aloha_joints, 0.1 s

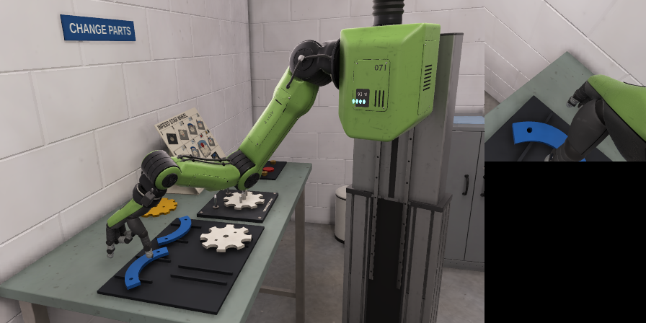R joints 16 29 97 -94 57, 513 -406 69, -2 5 -100, 50 -87 -5, 57, tips 16 -1 125, 15 98 126, 6 44 74, -10 40 66. Torso joints 785. Base. Camera 935 309 512, -73 -62 -29, -63 77 -5
[0.272, 0.505, 1.685, -1.636, 0.994, 0.59, 0.016, -0.001, 0.125, 0.015, 0.098, 0.126, 0.006, 0.044, 0.074, -0.010, 0.040, 0.066, 0.785, 0.000, 0.000, 0.000]

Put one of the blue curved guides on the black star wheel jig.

[0.240, 0.486, 1.628, -1.541, 1.004, 0.46, 0.016, 0.009, 0.125, 0.015, 0.090, 0.125, 0.006, 0.044, 0.074, -0.010, 0.039, 0.067, 0.785, 0.000, 0.000, 0.000]
